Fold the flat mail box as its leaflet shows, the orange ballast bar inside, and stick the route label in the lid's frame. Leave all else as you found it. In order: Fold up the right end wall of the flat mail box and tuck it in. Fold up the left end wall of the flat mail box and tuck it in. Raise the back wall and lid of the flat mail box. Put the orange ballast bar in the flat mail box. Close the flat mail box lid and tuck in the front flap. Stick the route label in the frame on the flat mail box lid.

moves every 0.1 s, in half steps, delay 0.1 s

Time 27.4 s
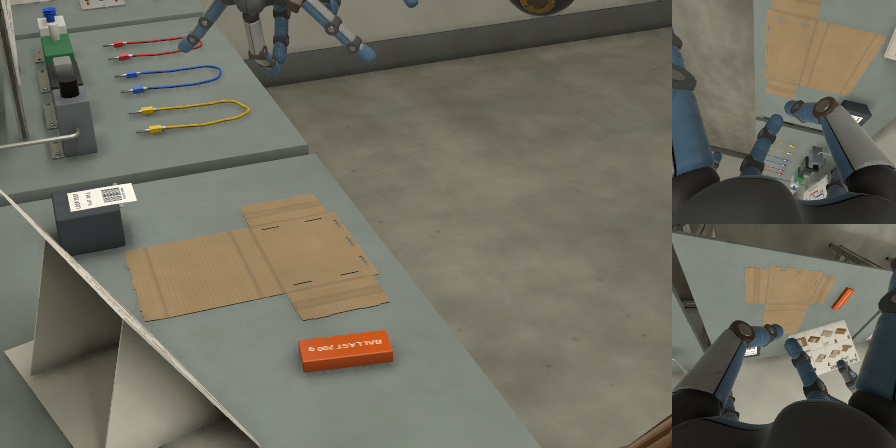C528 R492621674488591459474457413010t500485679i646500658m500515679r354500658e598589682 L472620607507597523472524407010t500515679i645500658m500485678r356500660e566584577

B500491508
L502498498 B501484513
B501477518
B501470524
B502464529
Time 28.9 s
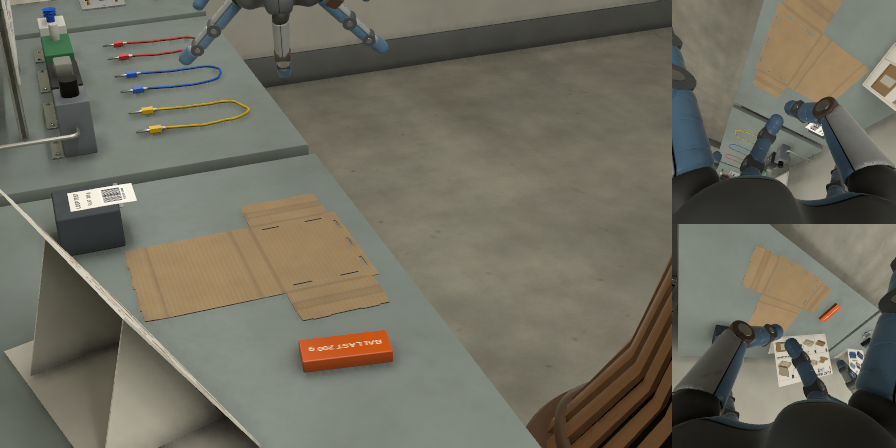C528 R471621674503590457506457410010t500485679i646500658m500515679r354500658e568589719 L476620604498597524506524403010t500515679i645500658m500485678r356500660e575584609

B503448543
B503451541
B503455538
B502460533
B502466528
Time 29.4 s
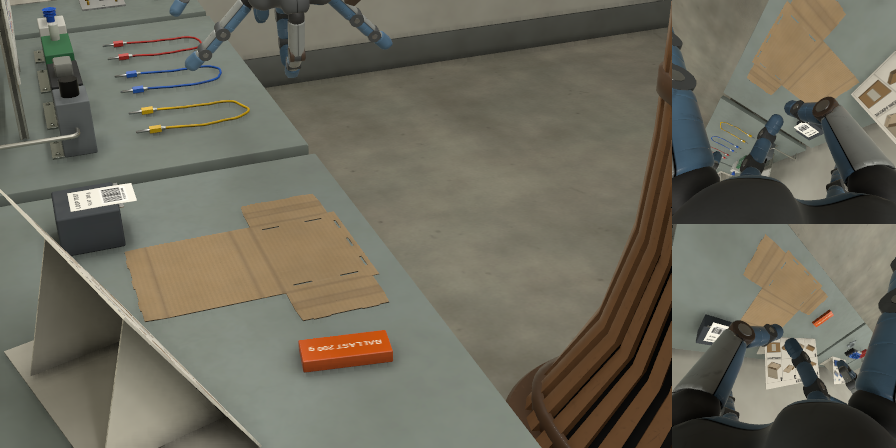C528 R462621672510590458521457412010t500485679i646500658m500515679r354500658e550589732 L478620604494597523522524405010t500515679i645500658m500485678r356500660e575584624

B501471524
B501477519
B501484514
B500491508
hold
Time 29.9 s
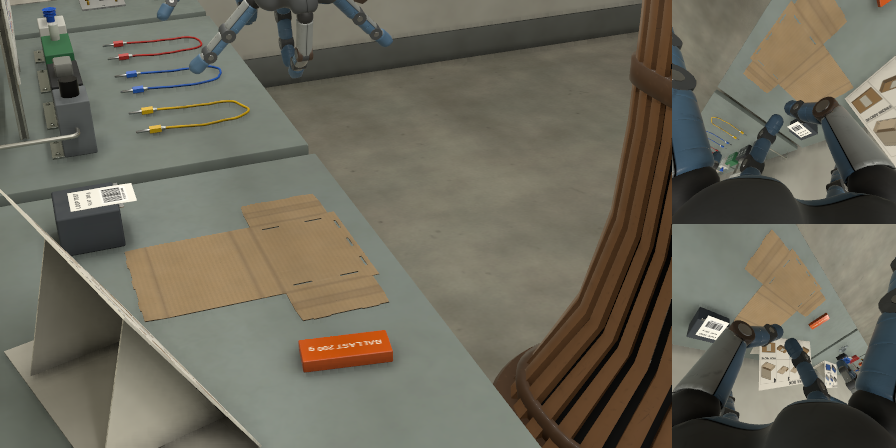C528 R457621670513590459528457414010t500485679i646500658m500515679r354500658e540589737 L479620604492597523530524408010t500515679i645500658m500485678r356500660e574584632

hold
hold
hold
hold
hold
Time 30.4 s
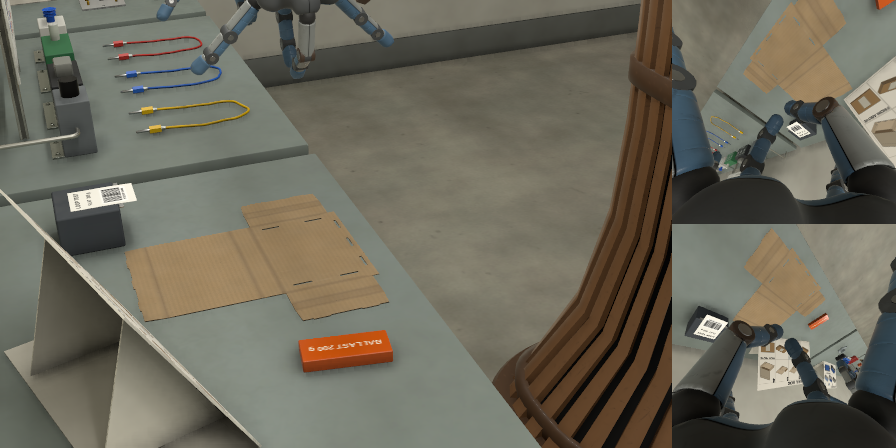C528 R457621669513591460528458414010t500485679i646500658m500515679r354500658e539589737 L480620603492597523531524408010t500515679i645500658m500485678r356500660e574584633

R504502500 L504502498
R504510498e494508498 L504510496e494508496
R504520496e492520498 L504522496e492520498
R504528496e492528498 L504530498e492528498
R502536498e494532498 L502538500e494534498
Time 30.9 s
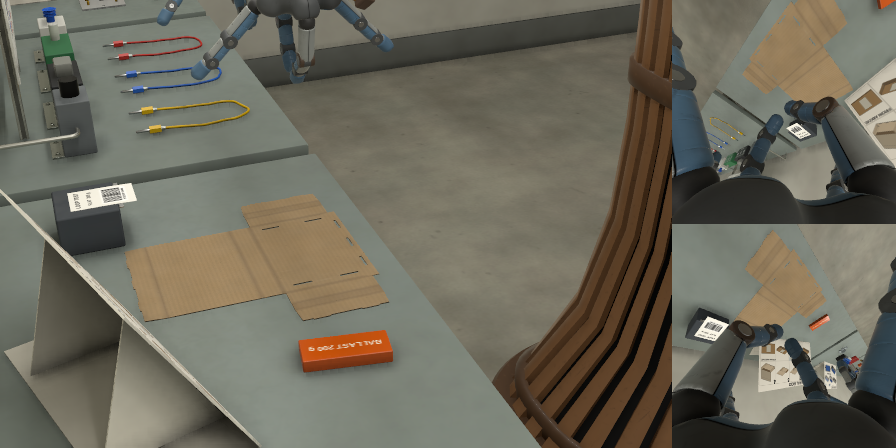C528 R457623670513590460528457414010t500485679i646500658m500515679r354500658e539592737 L479622603492597523530524408010t500515679i645500658m500485678r356500660e574587633

R502546498e496538498 L502546500e496538496
R504548498e496538498 L504548498e496540496
R504544500e496538500 L504544498e496538498
R504540500e494536500 L504540498e494536498
R504538498e494536498 L504538498e494536498
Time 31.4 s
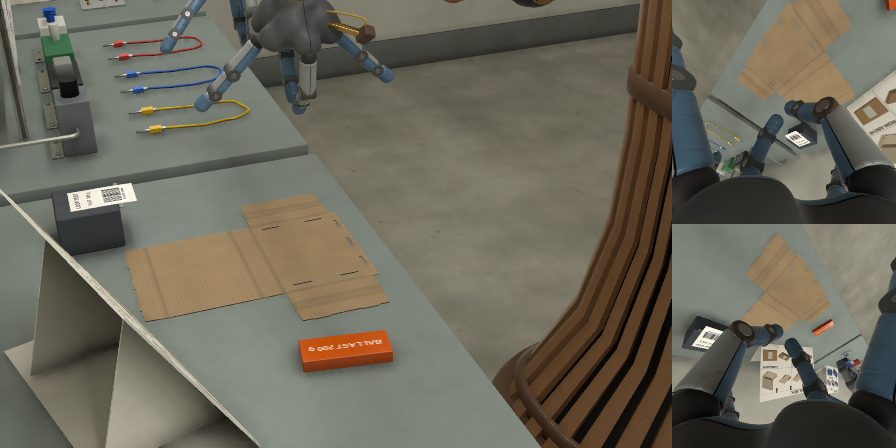C528 R457636670513590460528457414010t500485679i646500658m500515679r354500658e540603737 L479636603492597523531524408010t500515679i645500658m500485678r356500660e574598633

R504536498e494536498 L504534498e494536498
R504536498e494536498 L502536498e494536498
R502538498e494536498 L502540498e494536498
R502538498e494536500 L504538500e494536498
R504538500e494536500 L504538500e494536498
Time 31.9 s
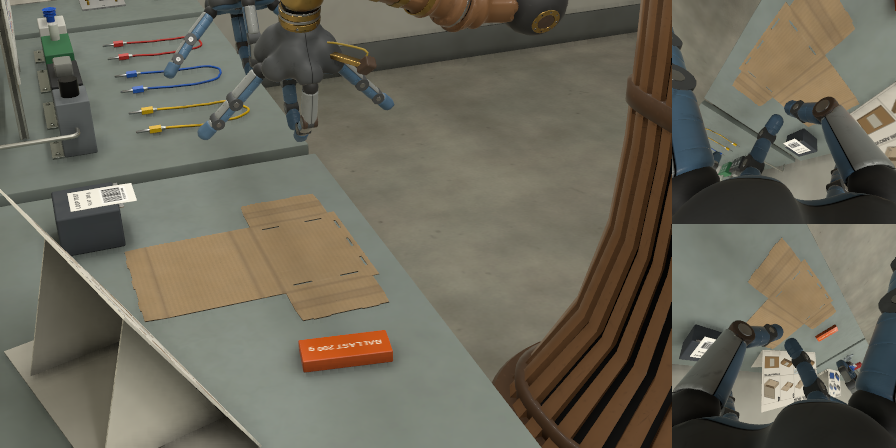C528 R457647669513590460528457414010t500485679i646500658m500515679r354500658e540615737 L479647603492597523531524408010t500515679i645500658m500485678r356500660e574610632

R504536500e494536500 L502538498e494536498
R504538498e494536498 L502538498e494536498
R502538498e494536498 L504538498e494536498
R502538498e494536498 L504538500e494536498
R502536498e494536498 L502538500e494536498
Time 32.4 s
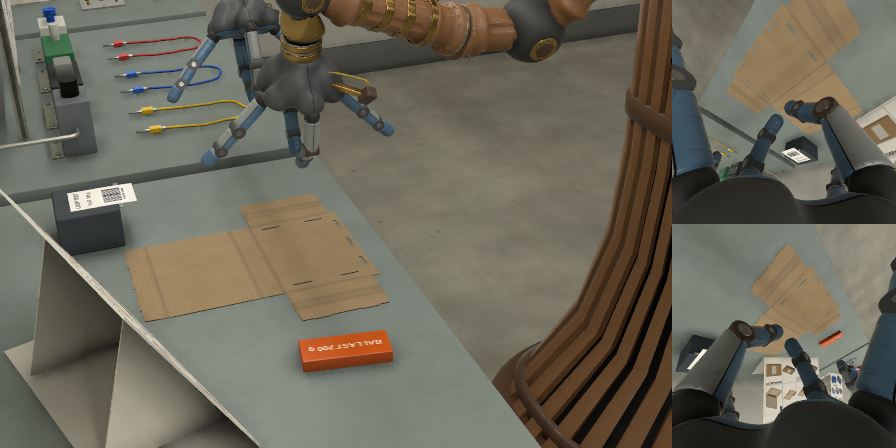C528 R457659670513590460528457414010t500485679i646500658m500515679r354500658e540626737 L479658603492597523531524408010t500515679i645500658m500485678r356500660e574621633

R504538500e494536500 L502538498e494536498
R504538500e494536500 L504538498e494536498
R502538498e494536498 L504538498e496536498
R502538498e494536498 L502538500e496536498
R504536498e494536500 L502538498e494536498
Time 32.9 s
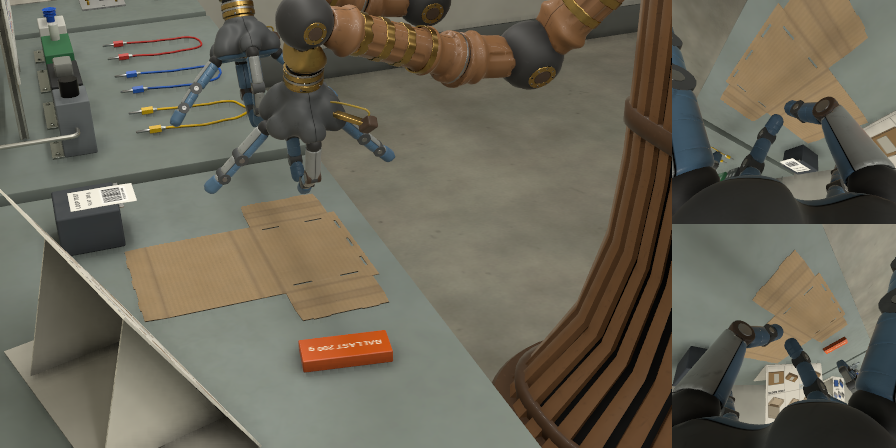C528 R457670670513590459528457414010t500485679i646500658m500515679r354500658e540637737 L479670603492597523531524408010t500515679i645500658m500485678r356500660e574632633

R504530500e492534500 L504532498e492534498
R502520500e490528500 L504520498e492528500
R502510498e492514498 L502510500e492514498
hold
hold
